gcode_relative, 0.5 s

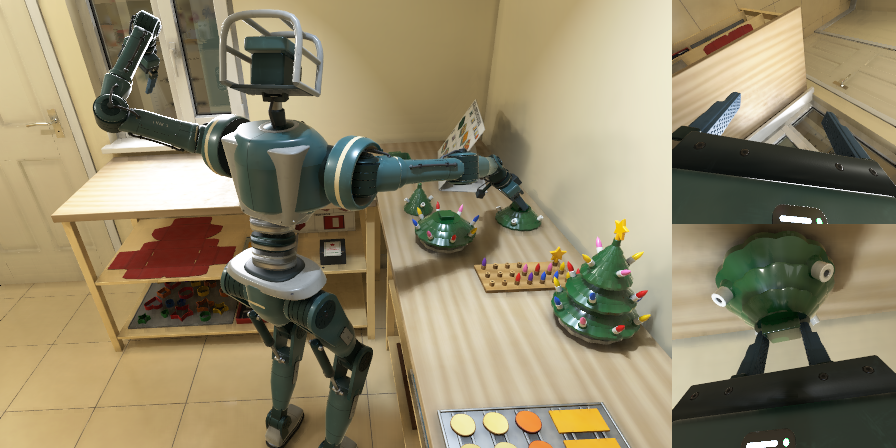R 683 -499 72, 45 -46 -76, 72 70 0, 43. L 83 632 538, 5 64 -77, -2 77 64, 110. Base. Camera -808 -734 835, 71 49 -51, 54 -84 -5

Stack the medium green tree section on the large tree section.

T1 G91 G1 X0.4 Y0.7 Z34.8 A0.0 B0.0 C0.0 S30.5
